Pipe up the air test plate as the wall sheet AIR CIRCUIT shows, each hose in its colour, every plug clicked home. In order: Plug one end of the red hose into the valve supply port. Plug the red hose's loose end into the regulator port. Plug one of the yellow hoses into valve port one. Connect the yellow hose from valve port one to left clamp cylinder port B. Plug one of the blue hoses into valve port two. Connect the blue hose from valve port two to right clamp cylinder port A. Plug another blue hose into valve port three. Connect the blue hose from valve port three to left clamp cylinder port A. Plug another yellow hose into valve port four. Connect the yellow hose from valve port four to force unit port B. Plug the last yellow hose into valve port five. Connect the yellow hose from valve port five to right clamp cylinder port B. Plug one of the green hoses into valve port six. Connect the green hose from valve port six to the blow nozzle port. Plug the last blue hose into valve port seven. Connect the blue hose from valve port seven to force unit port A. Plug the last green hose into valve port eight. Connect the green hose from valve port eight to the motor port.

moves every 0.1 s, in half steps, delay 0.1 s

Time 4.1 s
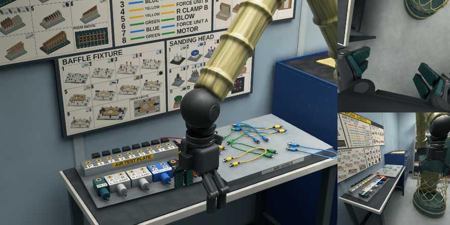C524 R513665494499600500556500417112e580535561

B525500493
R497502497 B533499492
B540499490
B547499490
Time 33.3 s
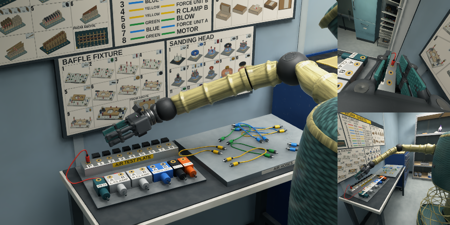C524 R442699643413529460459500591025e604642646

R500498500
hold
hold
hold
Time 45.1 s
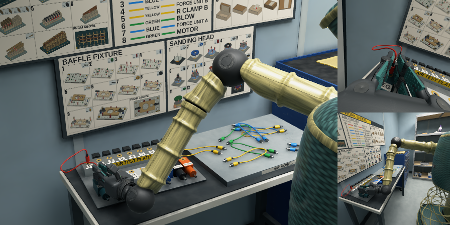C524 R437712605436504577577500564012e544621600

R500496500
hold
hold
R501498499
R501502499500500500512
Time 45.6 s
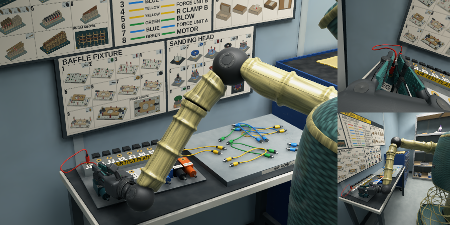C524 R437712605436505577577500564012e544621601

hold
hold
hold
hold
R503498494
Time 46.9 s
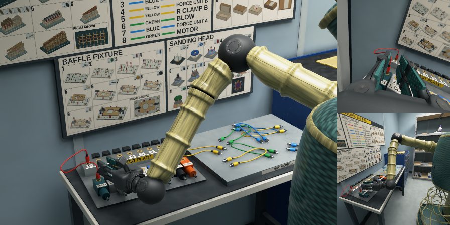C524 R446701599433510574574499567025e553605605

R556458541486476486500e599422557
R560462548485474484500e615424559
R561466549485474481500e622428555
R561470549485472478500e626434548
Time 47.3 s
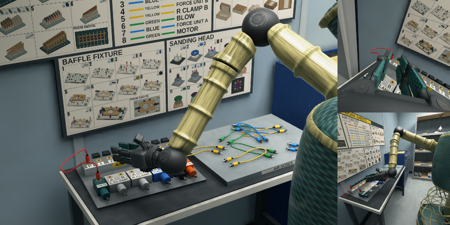C524 R458692608424525560561499579025e576589616

R561470552485472478500e628438541
R564478552485474478500e621446531
R565484554486476477500
R567494555486482474500
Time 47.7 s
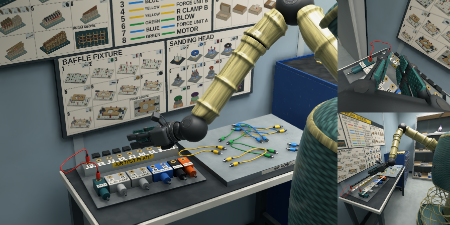C524 R472687619419542541545500589025e602577624

R568502554486488471500
R568506554486494469500e538428458
R567508555486500469500e506418434
R567508555485504467500
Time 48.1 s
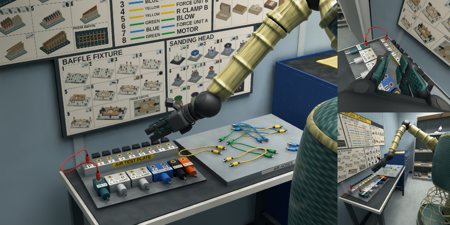C524 R487687630427561530538500593025e612564617

R568508556485506464500
R568508556485506464500
R568506556487506466500
R568508556487508466500
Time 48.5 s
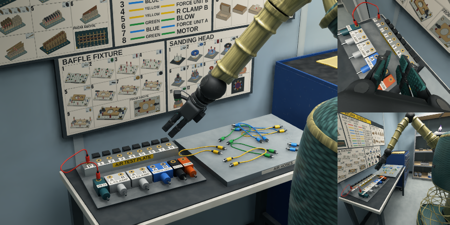C524 R502690642445580524541501591025e601550597

R570510558485508464500e399484403
R565512556485508464500e404506426
R567518555484508466500e409524449
R567524555484506466500
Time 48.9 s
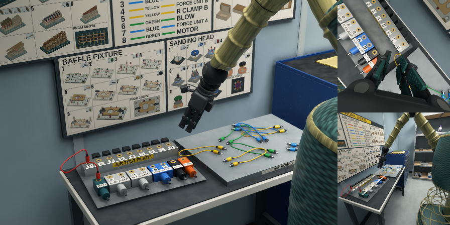C524 R516692654467593516545501589025e583550582

R564528552484506466500
R561534549485506467500
R557540548486506469500
R549544542488506473500
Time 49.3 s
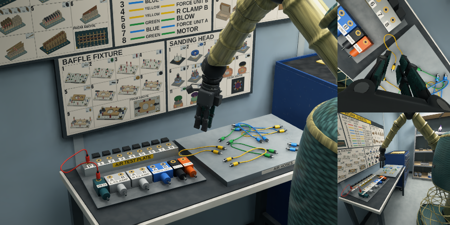C524 R530698665490599505549501587025e569561583

R540544533489504477500
R529538522493502484500
R518532513496502490500
R511522506
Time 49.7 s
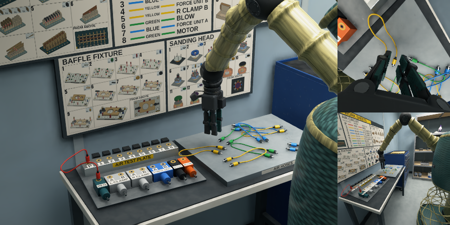C524 R538707671505600497552500586025e563571588

R504516501
hold
hold
R499500499
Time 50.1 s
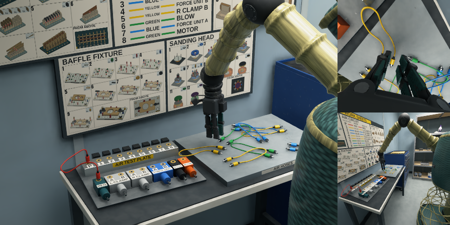C524 R539710672506600497552500585025e563572589

hold
hold
hold
R500508500
R500520503
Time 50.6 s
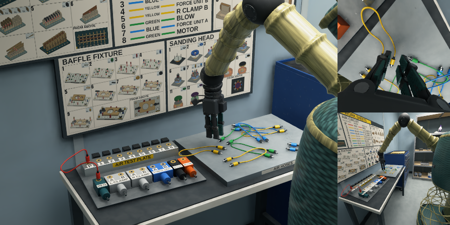C524 R539711672506600497552500585025e563572590

R501534501
R503544500
R501544499500498500500e498522521
R501538499
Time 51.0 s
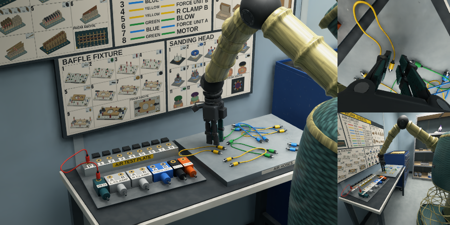C524 R539720672506600496552500586025e562577593

R501526499
R501512499
R501504499
hold
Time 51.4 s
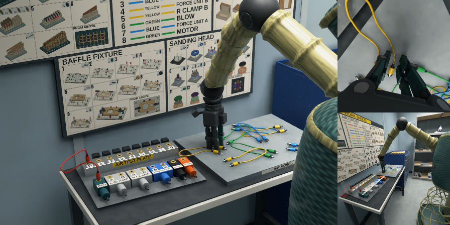C524 R540723672506600497551500586025e561579595

R501504499
R501504499499500499490
R501504499499500499490
R501504499500500500490
R500504497500500500485
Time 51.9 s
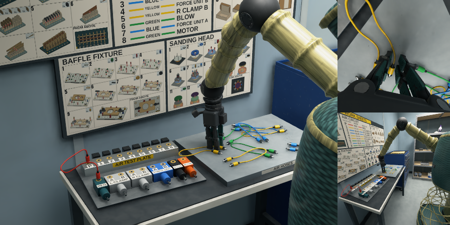C524 R540723672506600497551500586014e561579595

hold
hold
hold
hold
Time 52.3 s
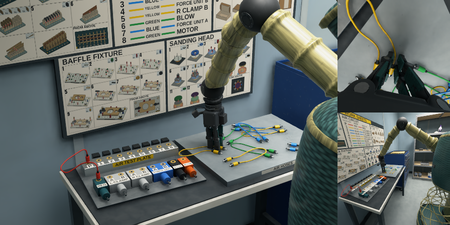C524 R540723672506600497551500586012e561579595

hold
hold
hold
hold
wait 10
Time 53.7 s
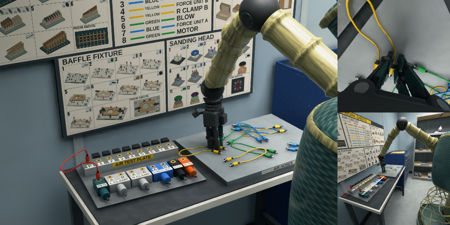C524 R540723672506600497551500586012e561579595

hold
hold
hold
hold
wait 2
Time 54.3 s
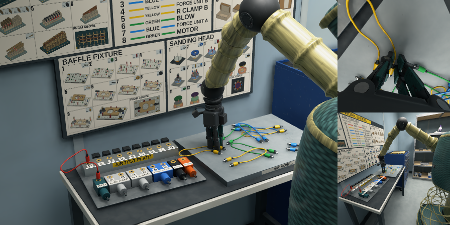C524 R540723672506600497551500586012e561579595

hold
R500500500
R500496500
R501488501
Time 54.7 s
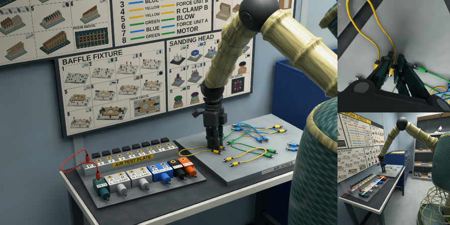C524 R540723672506600497551500586012e561579595

R503480500501498501500
R507472499501494504500
R508466500503492506500
R510460502503490509500
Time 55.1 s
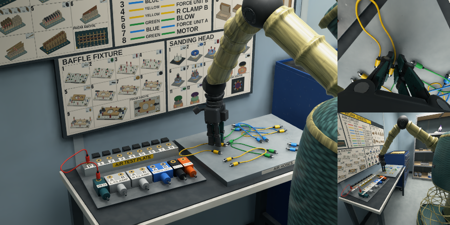C524 R541717672503600498548500588012e565574594

R513454499504488510500
R514446497505484511500
R518440499504482513500
R520434500504480516500
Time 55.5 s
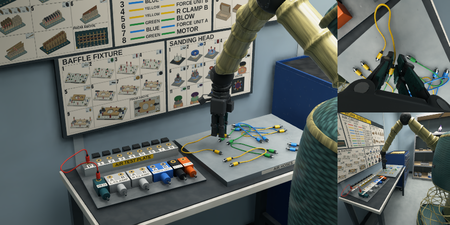C524 R544706672495600502538500593012e576562593

R523432500504478518500
R527428499505474520500e619438514
R527428499504472521500
R527428499502472523500
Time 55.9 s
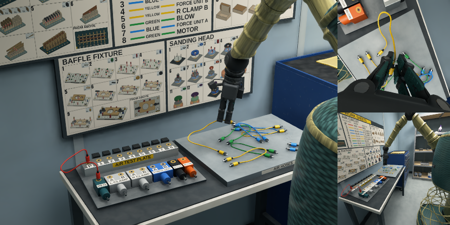C524 R550691672480598503519501598012e600549595

R526428498502474523500
R524428499500474523500
R520430498500472523500
R514430497498472524500
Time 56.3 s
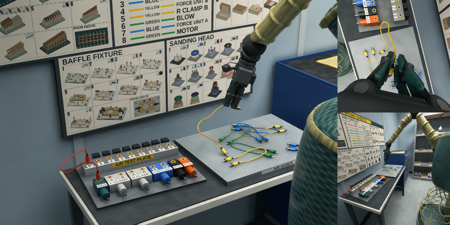C524 R555675671463593499498501600012e628543598

R510432496497472523500
R503432494497474523500e610512522
R496432493495474524500e601520525
R485436490494476525500e586526526
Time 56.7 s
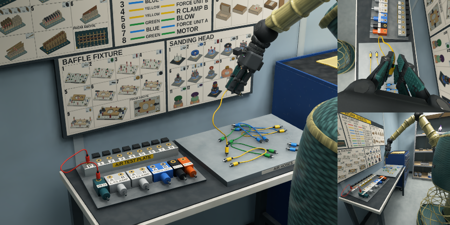C524 R556660670449585488478501598012e651545602

R473438490492480527500
R462444487491482528500
R454448484490484530500
R444458482490488530500
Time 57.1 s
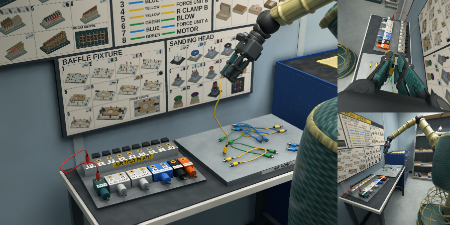C524 R548648667436572475464501593012e664552609

R432464482488492531500
R423468477487494532500
R417474474487496532500
R413482476485498534500
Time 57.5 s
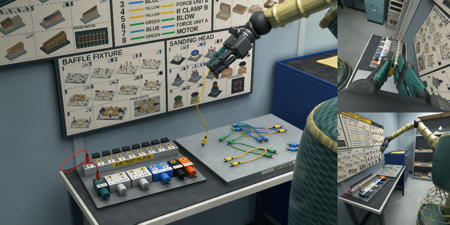C524 R532641662423554465459500591012e667562619

R409486474485500534500
R409494474485500531500
R410500473487500529500
R416506473488502528500
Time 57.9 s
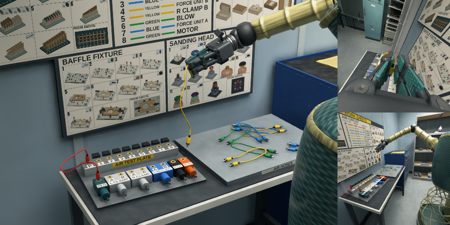C524 R513638657414532460458500591012e663577631

R424508476488502525500
R433508479490502521500
R440508480491502517500
R449510482493502513500
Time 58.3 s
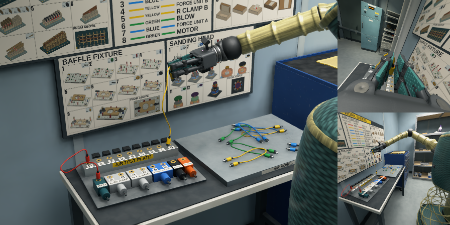C524 R498640653410515459458500591012e657590639

R459510484496500510500
R469510488496500507500
R476508490
R485506493
